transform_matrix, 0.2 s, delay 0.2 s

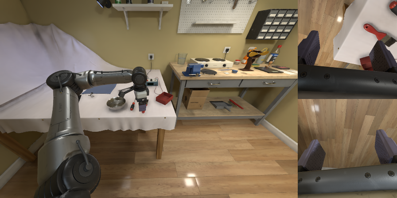R 561 -194 235, 0 0 -100, 0 -100 0, 94. L 306 546 161, 0 8 -100, 6 100 8, 94. Base. Head 70 34. Camera 190 83 510, 28 78 -56, 94 -34 0
right matrix: 1.000 0.000 0.000 0.561 0.000 -1.000 0.001 -0.194 0.000 -0.001 -1.000 0.235; gripper: 0.094
left matrix: -0.998 0.061 0.002 0.306 0.061 0.995 0.077 0.546 0.002 0.077 -0.997 0.161; gripper: 0.094
base: 0.000 0.000 0.000
head: 1.222 0.593

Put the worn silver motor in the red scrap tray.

right matrix: 1.000 0.000 0.000 0.560 0.000 -1.000 0.001 -0.194 0.000 -0.001 -1.000 0.235
left matrix: -0.970 0.239 -0.036 0.268 0.219 0.932 0.288 0.655 0.102 0.272 -0.957 0.151
